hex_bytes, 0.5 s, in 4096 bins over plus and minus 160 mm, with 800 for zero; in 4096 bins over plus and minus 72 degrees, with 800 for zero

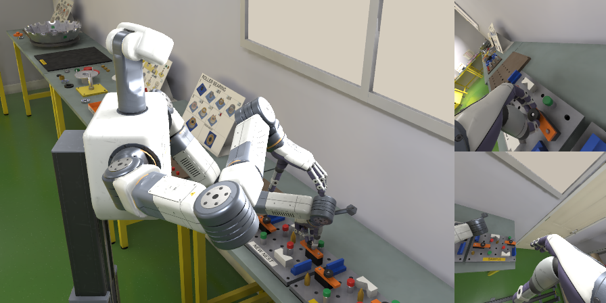R 164 672 1152, 0 100 0, 100 0 0, 96, tips 15 -12 123, 21 106 124, 4 106 125, -13 107 122, -28 104 102. L 269 1062 1468, -1 100 2, 20 2 -98, 22, tips 15 -25 124, 24 -63 126, 7 -63 125, -10 -40 66, -21 -39 59. Base. Camera 1126, 0 44 90, 100 1 0

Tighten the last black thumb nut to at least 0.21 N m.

8008008008008008000008008008008008008008008008008008008008008008008007FE8137F381FE1BF0C80D7AF7E38008267EE7F48227EE8018007DD80E7F37DD800800800
